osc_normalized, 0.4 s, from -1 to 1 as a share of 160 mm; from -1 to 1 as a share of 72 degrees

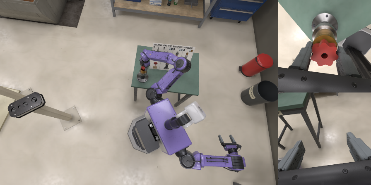R 573 -316 113, 37 81 -46, 91 -42 0, 94. L 153 566 244, 0 0 -100, 23 -97 0, 53. Base. Camera -191 24 1448, 16 26 -95, 91 -41 3

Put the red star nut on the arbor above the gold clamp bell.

[0.000, 0.000, 0.000, 0.000, 0.000, 0.000, -1.00, 0.002, -0.003, -0.001, 0.002, 0.001, -0.640, 0.09, 0.000, 0.000, 0.000]
